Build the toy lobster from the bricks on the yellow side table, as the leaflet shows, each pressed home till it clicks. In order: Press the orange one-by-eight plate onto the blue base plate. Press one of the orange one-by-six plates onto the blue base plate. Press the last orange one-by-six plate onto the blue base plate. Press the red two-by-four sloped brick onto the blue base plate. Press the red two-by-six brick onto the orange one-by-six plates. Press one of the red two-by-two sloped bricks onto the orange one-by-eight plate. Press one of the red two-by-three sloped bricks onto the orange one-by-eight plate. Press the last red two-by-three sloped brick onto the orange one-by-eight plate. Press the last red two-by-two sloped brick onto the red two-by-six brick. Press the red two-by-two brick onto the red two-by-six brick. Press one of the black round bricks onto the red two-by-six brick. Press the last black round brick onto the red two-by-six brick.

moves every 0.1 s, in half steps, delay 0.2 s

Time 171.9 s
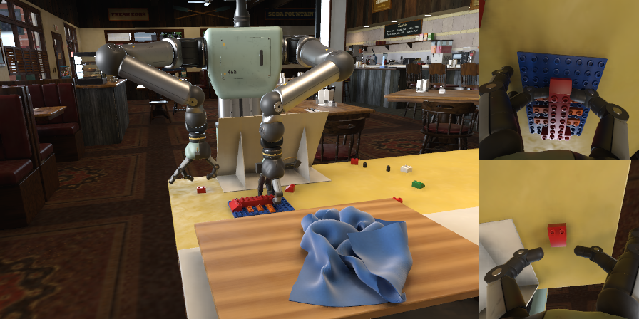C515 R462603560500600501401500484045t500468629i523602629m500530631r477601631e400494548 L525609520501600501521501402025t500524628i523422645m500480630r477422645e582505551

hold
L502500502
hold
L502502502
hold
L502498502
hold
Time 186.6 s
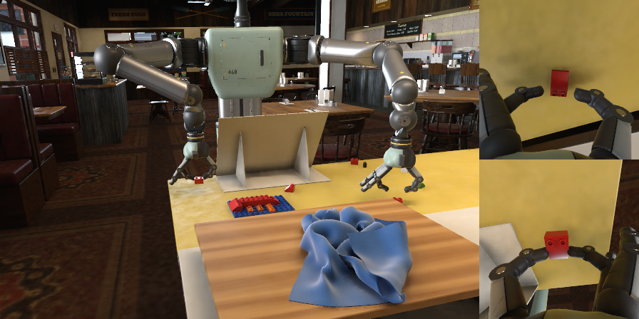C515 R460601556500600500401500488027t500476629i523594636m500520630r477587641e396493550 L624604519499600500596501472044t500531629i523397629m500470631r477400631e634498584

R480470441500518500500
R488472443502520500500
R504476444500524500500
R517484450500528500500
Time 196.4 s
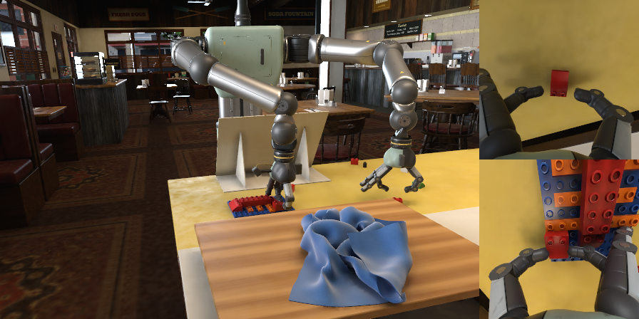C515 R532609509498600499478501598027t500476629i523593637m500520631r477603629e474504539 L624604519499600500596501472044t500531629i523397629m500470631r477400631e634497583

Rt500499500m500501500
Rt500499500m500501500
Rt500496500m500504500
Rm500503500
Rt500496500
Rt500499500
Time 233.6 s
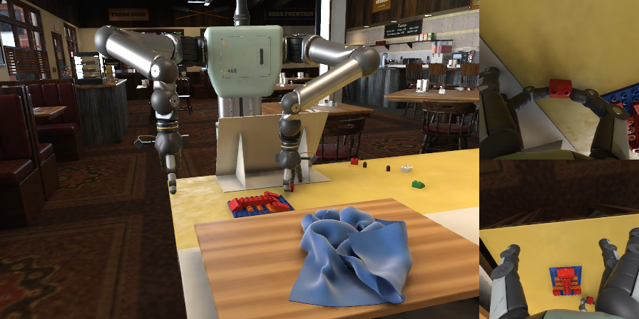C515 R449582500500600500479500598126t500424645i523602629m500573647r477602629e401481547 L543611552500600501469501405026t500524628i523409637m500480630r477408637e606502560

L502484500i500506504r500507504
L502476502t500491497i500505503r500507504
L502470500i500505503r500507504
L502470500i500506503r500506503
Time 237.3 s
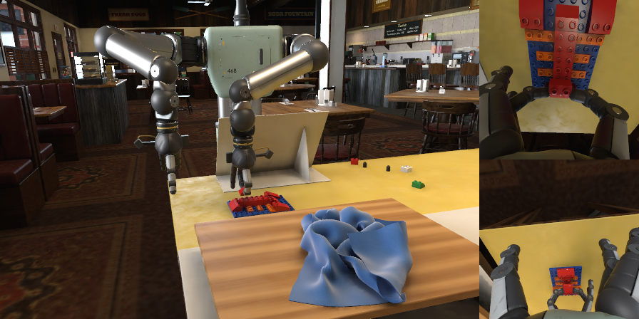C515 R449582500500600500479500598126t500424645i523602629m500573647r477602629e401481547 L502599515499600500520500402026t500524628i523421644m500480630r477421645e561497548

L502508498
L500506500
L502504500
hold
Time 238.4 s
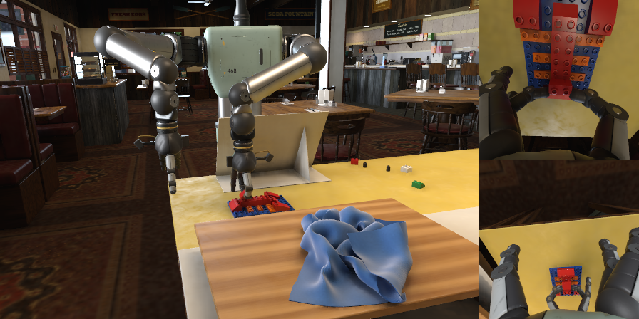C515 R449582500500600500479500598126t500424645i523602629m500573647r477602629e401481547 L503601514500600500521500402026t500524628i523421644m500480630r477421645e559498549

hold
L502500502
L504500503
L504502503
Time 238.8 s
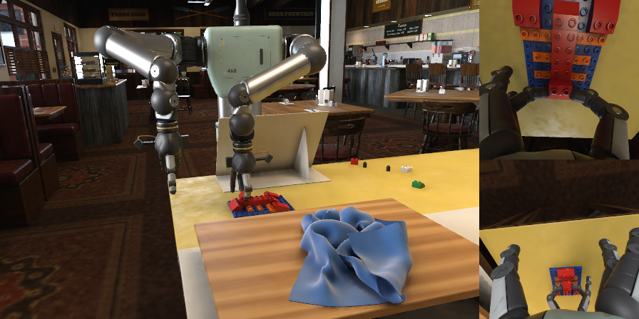C515 R449582500500600500479500598126t500424645i523602629m500573647r477602629e401481547 L502602515500600500521500402026t500524628i523421644m500480630r477421645e559499549

hold
L502500500
hold
L502502502
hold
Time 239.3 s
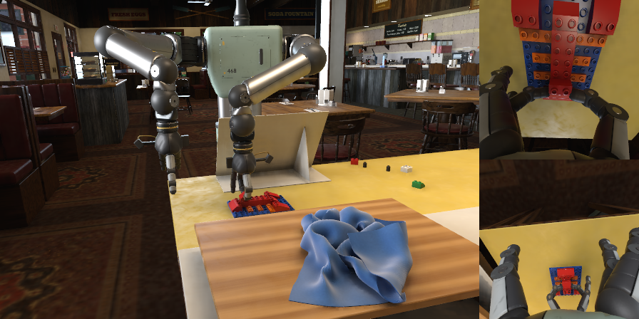C515 R449582500500600500479500598126t500424645i523602629m500573647r477602629e401481547 L502603515500600500521500402026t500523628i523421644m500480630r477421645e559499549

L502498502
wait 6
L500502502
L500508502
L502512502
L502514502
L502516502
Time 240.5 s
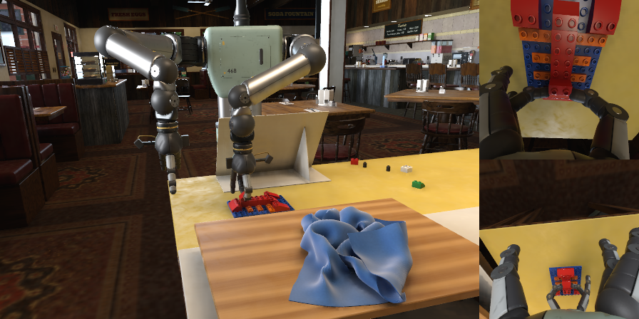C515 R449582500500600500479500598126t500424645i523602629m500573647r477602629e401481547 L502603514500600500521500402026t500523628i523421644m500480629r477421645e559499549

L502514502
L502514502
L501516504
L501516504
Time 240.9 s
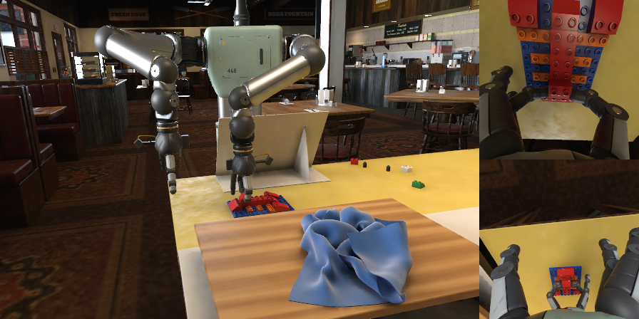C515 R449582500500600500479500598126t500424645i523602629m500573647r477602629e401481547 L502604514500600500521500402026t500523627i523421644m500479629r477421645e558500549

L501518504
hold
L501518504
hold
L501518504
hold
L501520504
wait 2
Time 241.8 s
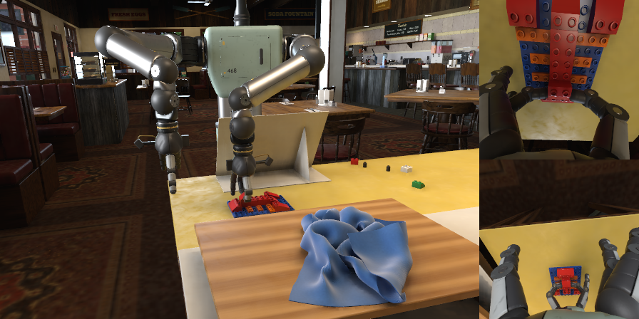C515 R449582500500600500479500598126t500424645i523602629m500573647r477602629e401481547 L502604514500600500521500402026t500523626i523421644m500479628r477421645e558500549

L501518504
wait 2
L501512504t500495499m500512497r500501500
L501508504t500498500m500504500r500501500
L501506504t500501500m500501500r500499500
L501504504m500499500r500499500
L501502504t500501500
L501498504t500501500m500499500
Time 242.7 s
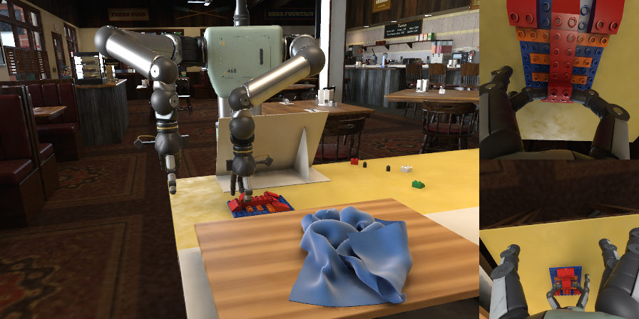C515 R449582500500600500479500598126t500424645i523602629m500573647r477602629e401481547 L502605514500600500521500402028t500524626i523421644m500478628r477421645e558500549

L502492502t500503500m500497500
L502486502t500507502i500491495m500493501r500491495
L502476502t500507502i500486492m500492502r500486492
L502466502t500505502i500486492m500495502r500483490
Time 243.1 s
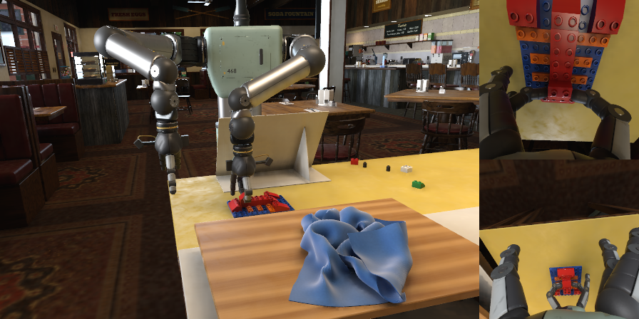C515 R449582500500600500479500598126t500424645i523602629m500573647r477602629e401481547 L502604514500600500521500402032t500526626i523421644m500476628r477421645e559500549

L502458502i500488492r500487491
L501458504i500490493r500489492
L501474504i500492494r500495496
L501490504i500494496r500494495
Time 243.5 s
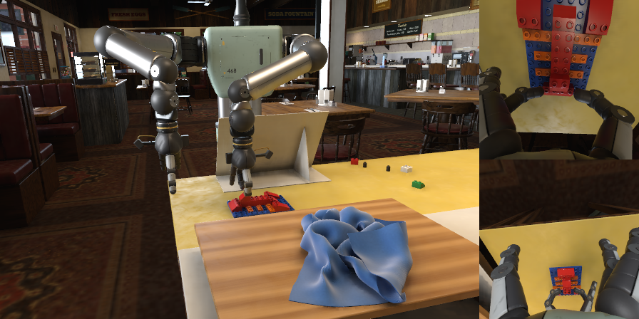C515 R449582500500600500479500598126t500424645i523602629m500573647r477602629e401481547 L502596514500600500521500402043t500532628i523406636m500470630r477403634e561495548

Li500496497
hold
Li500499499
hold
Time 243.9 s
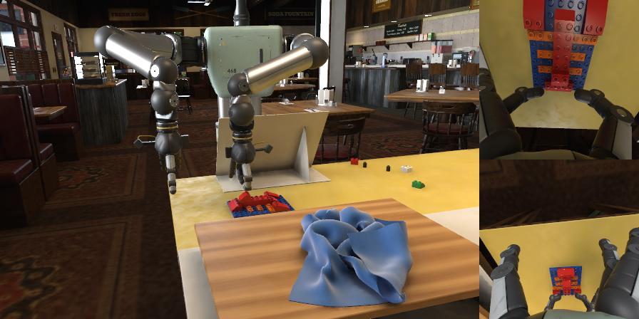C515 R449582500500600500479500598126t500424645i523602629m500573647r477602629e401481547 L502594515500600500521500402044t500532629i523398630m500470630r477398630e561494548

L504498503
hold
L504498503i500498498
hold
hold
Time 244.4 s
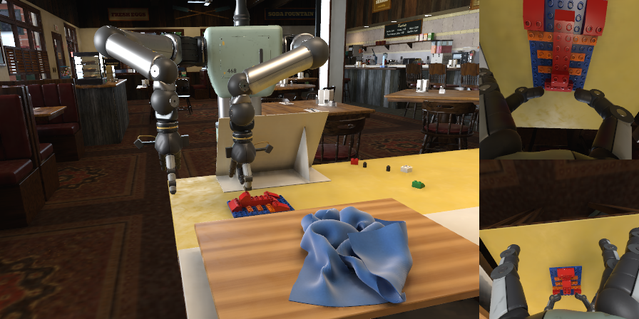C515 R449582500500600500479500598126t500424645i523602629m500573647r477602629e401481547 L502594515500600500521500402044t500532629i523399631m500470630r477398630e561494548

L523498506
L549496511500502500500
L574492518500504500500
L591492525500504500500
L598492529500504500500
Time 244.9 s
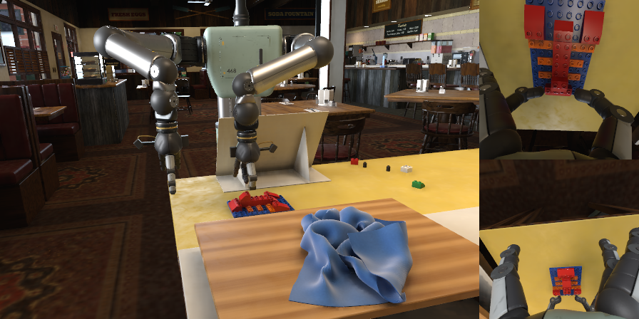C515 R449582500500600500479500598126t500424645i523602629m500573647r477602629e401481547 L509594516500600500520500402044t500532629i523399631m500470630r477398630e571493548

L598492530500506500500
L596492528e587484524
L599492525500504500500
L595492524502504500500
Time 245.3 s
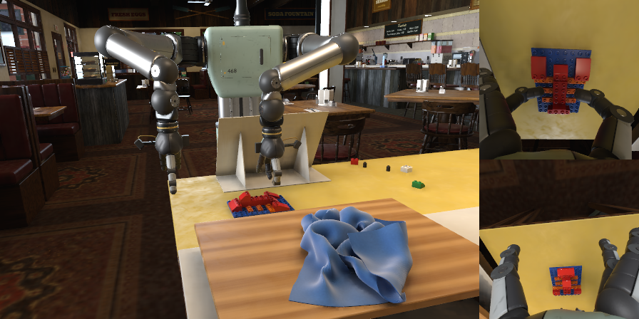C515 R449582500500600500479500598126t500424645i523602629m500573647r477602629e401481547 L530592522500600500516500401044t500532629i523399631m500470630r477398630e593490553

L597492526502506500500
L592494531500506500500
L588498539500506500500
L589500547500506500500e571490554
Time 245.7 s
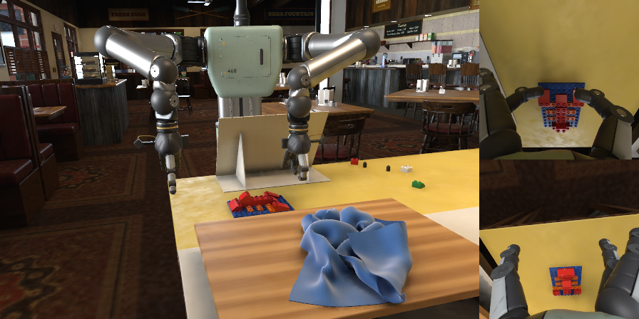C515 R449582500500600500479500598126t500424645i523602629m500573647r477602629e401481547 L551591527500600500512500401044t500532629i523399631m500470630r477398630e611488562

L590500549500506500500
L587500549500508500500
L586500551500508498500
L582500552500508498500
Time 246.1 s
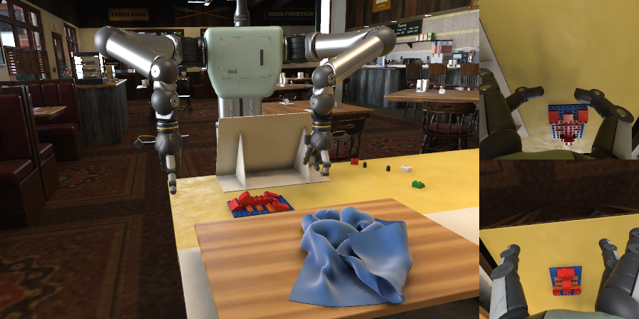C515 R449582500500600500479500598126t500424645i523602629m500573647r477602629e401481547 L571591536499600500508500400044t500532629i523399631m500470630r477398630e628486575

L583500554500506500500e553496575
L588502553502506500500
L590504551502508500500
L586502551500508500500
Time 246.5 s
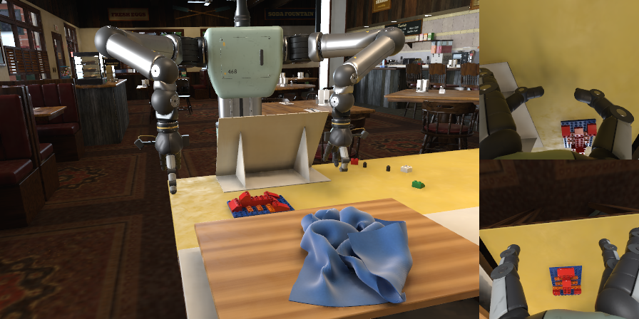C515 R449582500500600500479500598126t500424645i523602629m500573647r477602629e401481547 L589591547500600500502500400044t500532629i523399631m500470630r477398630e640486592

L586502553500508500500
L576502559500508498500e529504587
L567502565500508498500
L557502576500508500500
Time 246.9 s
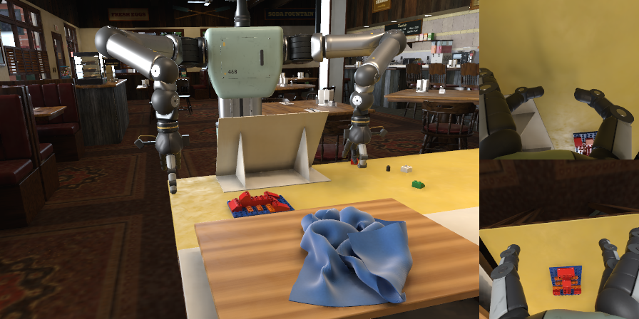C515 R450582500500600500479500598126t500424645i523602629m500573647r477602629e401481547 L608592558499600500496500400044t500532629i523399631m500470630r477398630e649487613

L551502585500508500500
L551502589500508498500
L551502589500508498500
L549504588500508500500
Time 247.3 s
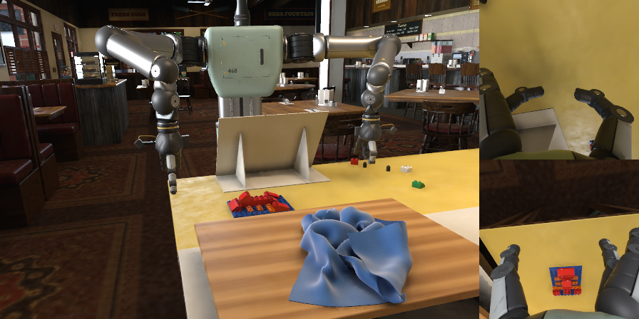C515 R450582500500600500479500598126t500424645i523602629m500573647r477602629e401481547 L621593575499600500489500401044t500532629i523399631m500470630r477398630e652491637

L545506588500508500500
L534506590500510500500e476494595
L520506591500510498500
L499506595500510498500
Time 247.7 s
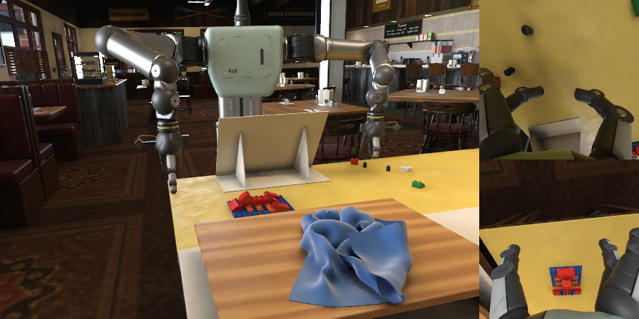C515 R450582500500600500479500598126t500424645i523602629m500573647r477602629e401481547 L632594594499600500483500401044t500532629i523399631m500470630r477398630e647493662

L480508596500510500500
L472510596500510500500e452492585
L472514595500510500500
L477518581500508500500e451492568
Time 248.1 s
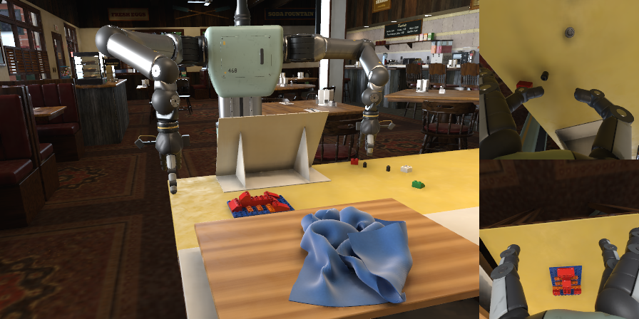C515 R450582500500600500479500598126t500424645i523602629m500573647r477602629e401481547 L631596615500600500475500403044t500532629i523399631m500470630r477398630e638490682

L482522564500506500500
L486528540500504500500
L492528523
L497516507
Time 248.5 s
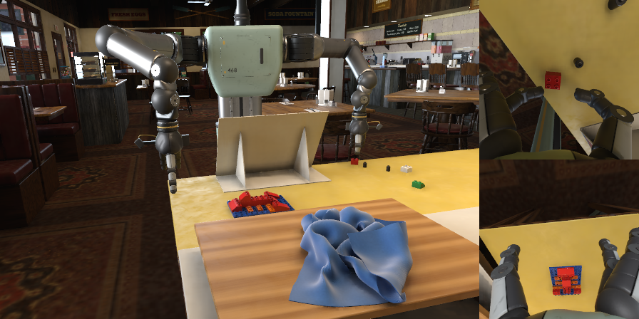C515 R449582500500600500479500598126t500424645i523602629m500573647r477602629e401481547 L626601631500600500470500405044t500532629i523399631m500470630r477398630e630488693

hold
hold
hold
hold
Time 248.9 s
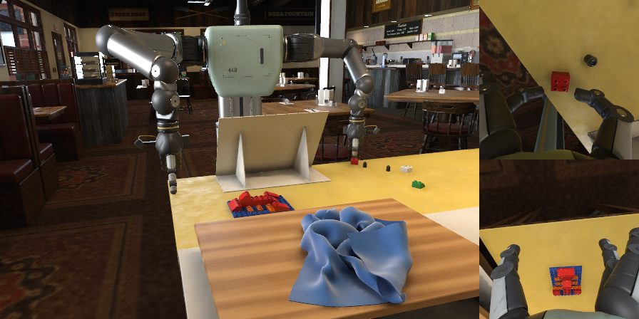C515 R450582500500600500479500598126t500424645i523602629m500573647r477602629e401481547 L626604632500600500469500405044t500532629i523399631m500470630r477398630e630489693

hold
L496498499
hold
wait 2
L500504502e500508500
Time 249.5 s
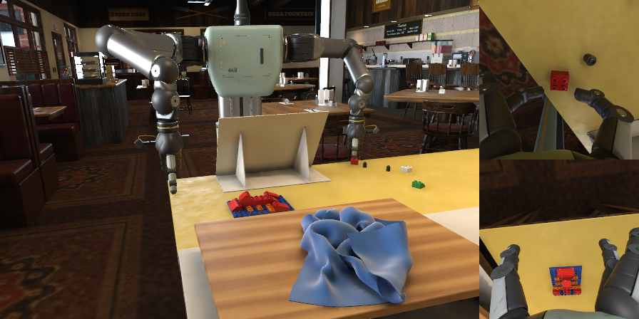C515 R450582500500600500479500598126t500424645i523602629m500573647r477602629e401480547 L625604632500600500469500405044t500532629i523399631m500470630r477398630e630489692

L500512502
L500516502
L498520502
L498522500
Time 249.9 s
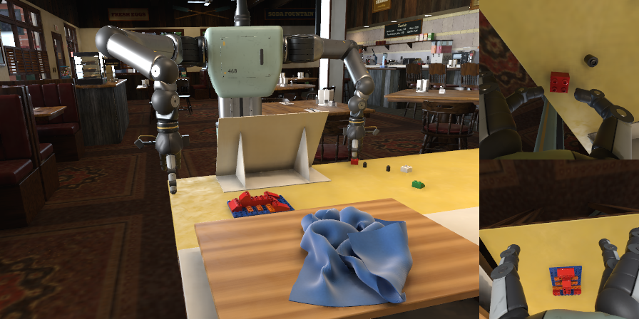C515 R449582500500600500479500598126t500424645i523602629m500573647r477602629e401481547 L625606632500600500469500405044t500532629i523399631m500470630r477398630e631490692

L500520502
L500516502e503510496
L498510502
L498504502
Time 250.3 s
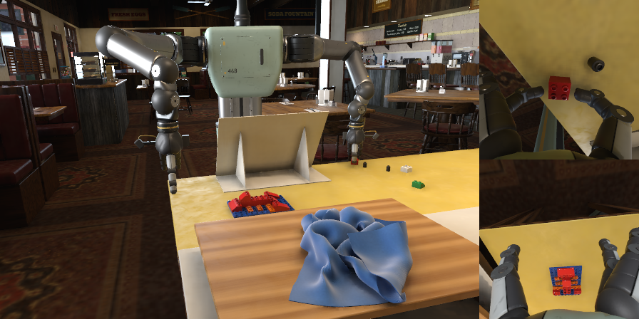C515 R450582500500600500479500598126t500424645i523602629m500573647r477602629e401481547 L626611632500600500469500405044t500532629i523399631m500470630r477398630e632492690

hold
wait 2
Lt500495500i500498498m500503500
Lt500494500m500504500
Lt500494500m500504500
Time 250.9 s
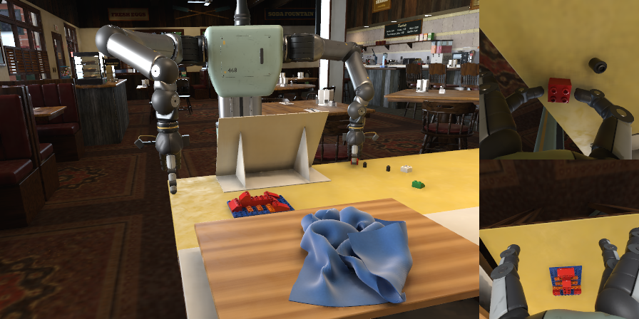C515 R450582500500600500479500598126t500424645i523602629m500573647r477602629e401481547 L625611632500600500469500405043t500531629i523399631m500470630r477398630e632493690

Lm500504500
Lt500497500m500504500
Lm500504500
Lt500498500m500504501
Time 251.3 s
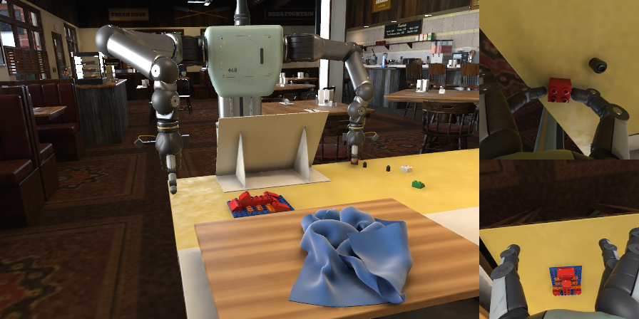C515 R450582500500600500479500598126t500424645i523602629m500573647r477602629e401481547 L625611632500600500469500405033t500526629i523400631m500475630r477398630e632493690

Lt500497500m500504501
Lt500501500m500500501
Lt500498498i500499499m500505497r500501501
Lt500495497i500502501m500511494r500504503
Lt500491496i500505504m500515492r500507506
Li500506505m500513494r500507506
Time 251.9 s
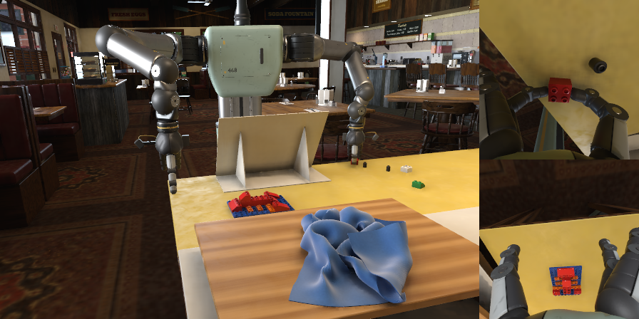C515 R449582500500600500479500598126t500424645i523602629m500573647r477602629e401481547 L625611632500600500469500405028t500525629i523400632m500479630r477398630e632493690

Lt500490496i500505504m500514494r500506505
Li500503502r500507505
Li500503502r500506504
hold
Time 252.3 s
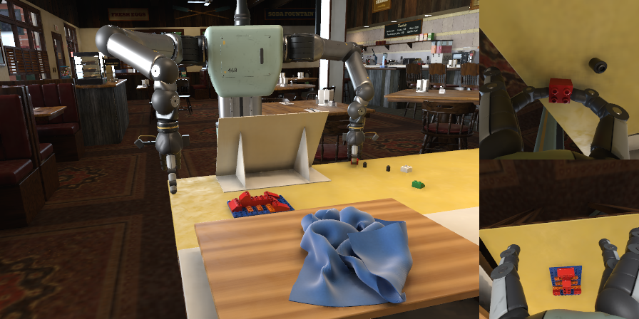C515 R450582500500600500479500598126t500424645i523602629m500573647r477602629e401481547 L625611632500600500469500405026t500524628i523408638m500480629r477406636e632493690

L500488500i500503502r500504503
L500468498r500505503
L505450487e499486506
L514438468r500501500
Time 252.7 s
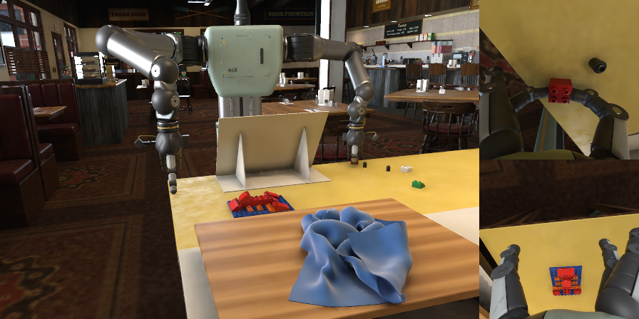C515 R450582500500600500479500598126t500424645i523602629m500573647r477602629e401481547 L626610631500600500469500405026t500523628i523411640m500480630r477411640e631491691

L522444449500498500500r500501500
L523460433500494500500r500502501e539504444
L523476421500490500500r500504502
L520482416500488500500
